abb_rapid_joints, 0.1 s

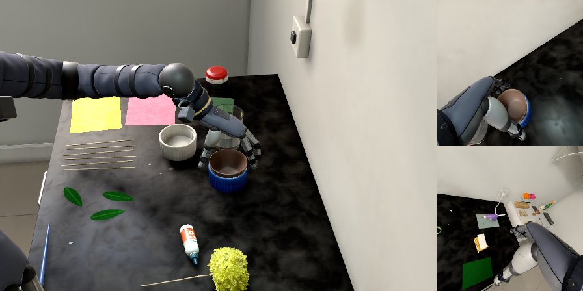R joints 107 9 -77 80 -111 96 -113, 583 34 1100, 0 0 -100, 100 0 0, 96, tips 15 -12 123, 21 106 124, 4 106 125, -13 107 122, -28 104 102. L joints -20 52 37 105 44 -72 36, 421 595 808, 11 -12 -99, -74 -67 0, 96, tips 15 12 123, 21 -104 125, 4 -107 125, -12 -103 122, -28 -102 104. Torso joints 596. Camera 920 -56 1569, -48 59 -65, 78 63 0
T_ROB_R: MoveAbsJ [106.8,9.5,-76.9,80.3,-111.4,95.6,-112.6], vmax, fine, tool0;
T_ROB_R: g_MoveTo 96.0;
T_ROB_R: Set_thumb [14.9,-12.0,123.1];
T_ROB_R: Set_index [21.1,105.6,124.2];
T_ROB_R: Set_middle [3.9,106.3,125.3];
T_ROB_R: Set_ring [-12.6,106.7,121.6];
T_ROB_R: Set_little [-28.2,104.3,102.2];
T_ROB_L: MoveAbsJ [-19.7,52.3,37.0,104.6,44.4,-72.4,35.6], vmax, fine, tool0;
T_ROB_L: g_MoveTo 96.0;
T_ROB_L: Set_thumb [14.6,12.0,123.0];
T_ROB_L: Set_index [21.3,-103.9,124.8];
T_ROB_L: Set_middle [3.9,-106.8,125.2];
T_ROB_L: Set_ring [-12.4,-103.1,121.7];
T_ROB_L: Set_little [-28.2,-101.9,103.6];
Set_torso [595.8];

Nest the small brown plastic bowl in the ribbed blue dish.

T_ROB_L: Set_thumb [14.8,13.3,122.8];
T_ROB_L: Set_index [21.2,-106.3,124.0];
T_ROB_L: Set_middle [3.8,-106.4,125.2];
T_ROB_L: Set_ring [-12.3,-106.9,121.4];
T_ROB_L: Set_little [-28.6,-104.2,102.5];
